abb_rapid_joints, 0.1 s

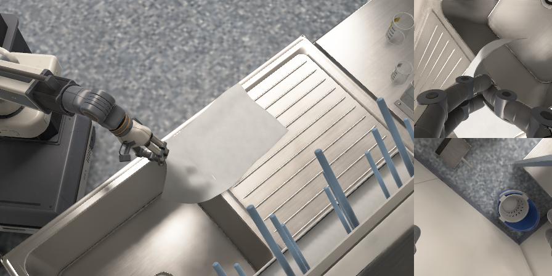R joints -18 109 225 0 -109 -72, 629 23 1023, 0 0 -100, 0 100 0, 126, tips 0 -75 146, 12 74 147, -12 74 147. L joints 65 118 83 -4 -82 18, 282 712 1099, 18 57 -80, -5 -81 -59, 0, tips 0 9 145, 12 0 146, -12 -4 146. Torso joints 548. Camera 808 888 2418, -41 -4 -91, -9 100 0
T_ROB_R: MoveAbsJ [-18.4,109.0,225.1,0.0,-109.1,-71.6], vmax, fine, tool0;
T_ROB_R: g_MoveTo 126.1;
T_ROB_R: Set_thumb [0.0,-74.9,145.6];
T_ROB_R: Set_index [11.5,73.6,146.7];
T_ROB_R: Set_middle [-11.5,73.6,146.7];
T_ROB_L: MoveAbsJ [65.0,118.2,83.3,-4.4,-81.8,17.8], vmax, fine, tool0;
T_ROB_L: g_MoveTo 0.0;
T_ROB_L: Set_thumb [0.0,8.8,144.8];
T_ROB_L: Set_index [11.5,0.3,145.7];
T_ROB_L: Set_middle [-11.5,-3.9,146.4];
Set_torso [548.0];

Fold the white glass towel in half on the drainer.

T_ROB_L: MoveAbsJ [69.6,119.9,97.5,-0.7,-83.5,14.3], vmax, fine, tool0;
T_ROB_L: Set_thumb [0.0,4.2,142.9];
T_ROB_L: Set_index [11.5,3.5,144.6];
T_ROB_L: Set_middle [-11.5,1.6,144.4];
